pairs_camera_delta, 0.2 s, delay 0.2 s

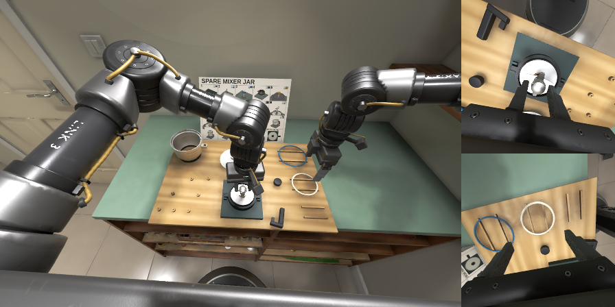R 290 42 592, 0 65 76, -5 76 -65, 96. L 43 118 583, 0 65 76, -100 6 -5, 35. Base. Camera 621, 0 -65 -76

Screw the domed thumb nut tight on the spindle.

R: position x=+1 y=+0 z=+0 | L: position x=+0 y=+1 z=-1 rotation rx=+0.0 ry=-36.5 rz=-42.5 | base forward=+0 left=+0 turn_left=+0.0
